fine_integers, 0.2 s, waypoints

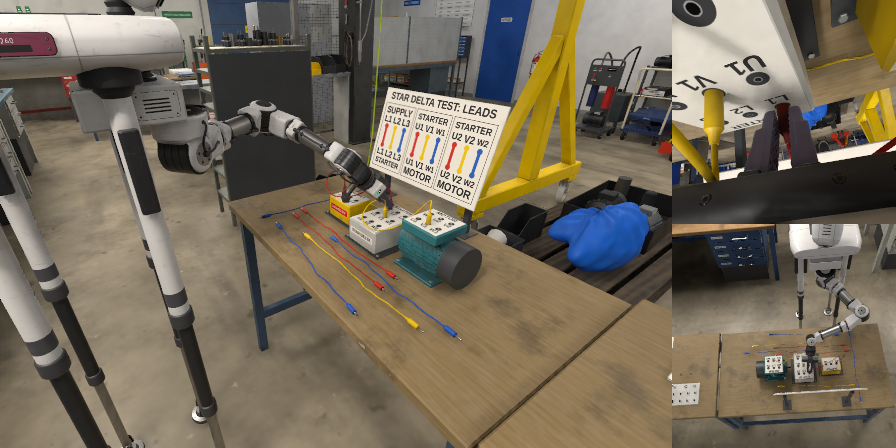R 806 -148 102, 67 -9 -74, 14 99 0, 11. Base. Camera 57 -961 610, 49 73 -47, 83 -56 -1
80616,-14828,10219,1704,23978,-597,1143,0,0,0

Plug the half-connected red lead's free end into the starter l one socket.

80570,-14884,10221,1724,24005,-630,2143,2,-17,-1
